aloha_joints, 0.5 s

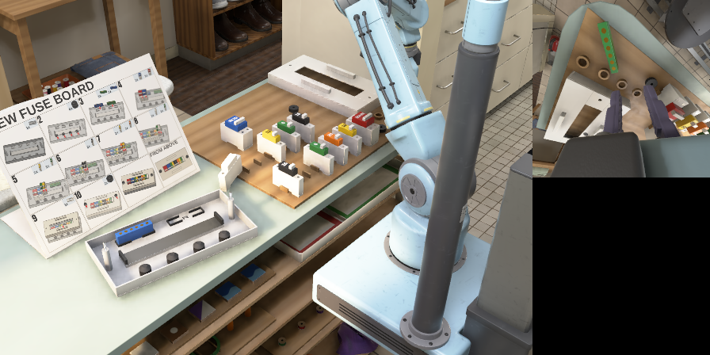R joints 14 44 -53 101 23 67 30, 402 -383 111, 0 0 -100, -75 66 1, 29. Torso joints 531. Base. Camera -423 960 948, 56 -58 -59, -72 -69 -1
[0.238, 0.776, -0.929, 1.758, 0.407, 1.172, 0.516, 0.40, 0.531, 0.000, 0.000, 0.000]

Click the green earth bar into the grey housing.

[0.360, 0.872, -0.883, 1.676, 0.474, 1.156, 0.476, 0.40, 0.531, 0.000, 0.000, 0.000]
